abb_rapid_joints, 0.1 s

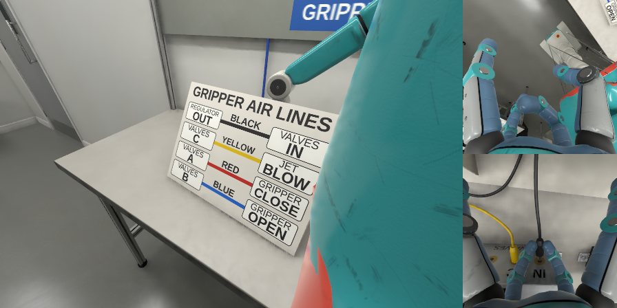R joints 11 82 -51 88 86 -51 49, 285 -574 56, -3 5 -100, 73 -68 -6, 95, tips 0 -95 109, 95 0 109, 0 14 125, -14 0 125. L joints 113 32 -58 73 -69 114 -16, 416 46 602, 0 0 -100, 0 -100 0, 50, tips 0 32 123, 73 0 123, 0 -32 123, 17 0 79. Torso joints 660. Base. Head -57 35. Camera 123 -74 411, 44 -69 -58, -84 -54 0
T_ROB_R: MoveAbsJ [11.3,82.1,-51.2,87.8,85.9,-51.2,48.7], vmax, fine, tool0;
T_ROB_R: g_MoveTo 95.5;
T_ROB_R: Set_thumb [0.0,-94.7,108.7];
T_ROB_R: Set_index [95.0,0.0,109.1];
T_ROB_R: Set_middle [0.0,14.2,124.7];
T_ROB_R: Set_ring [-14.0,0.0,124.7];
T_ROB_L: MoveAbsJ [112.6,31.6,-58.0,73.0,-69.2,114.5,-16.2], vmax, fine, tool0;
T_ROB_L: g_MoveTo 49.9;
T_ROB_L: Set_thumb [0.0,31.6,123.1];
T_ROB_L: Set_index [72.8,0.0,123.1];
T_ROB_L: Set_middle [0.0,-31.6,123.3];
T_ROB_L: Set_ring [17.1,0.0,79.4];
Set_torso [659.7];
Set_base [0.0,0.0,0.0];
Set_head [-57.2,35.4];

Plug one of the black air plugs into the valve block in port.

T_ROB_R: MoveAbsJ [11.3,82.1,-51.1,87.5,86.1,-51.3,48.3], vmax, fine, tool0;
T_ROB_R: g_MoveTo 80.4;
T_ROB_R: Set_thumb [0.0,-95.5,108.1];
T_ROB_R: Set_index [95.0,0.0,109.7];
T_ROB_R: Set_middle [0.0,2.1,119.0];
T_ROB_R: Set_ring [-2.3,0.0,119.9];
T_ROB_L: g_MoveTo 49.4;
T_ROB_L: Set_thumb [0.0,31.8,123.0];
T_ROB_L: Set_middle [0.0,-31.3,123.3];
T_ROB_L: Set_ring [17.0,0.0,79.4];
Set_base [0.2,0.0,0.0];
